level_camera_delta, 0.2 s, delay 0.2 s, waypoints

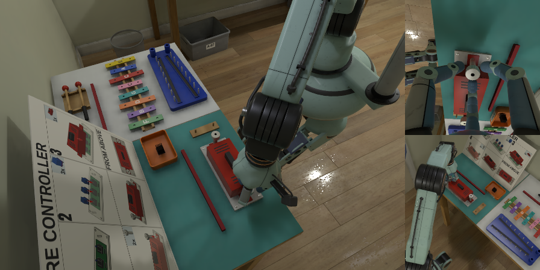R 103 553 249, 0 100 0, -100 0 -4, 32, tips 0 -24 146, 20 12 146, -21 12 147. Camera 1420, -1 81 59, 100 1 0

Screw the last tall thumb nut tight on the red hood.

R500500500500500500492t500504500i497498500m504497500
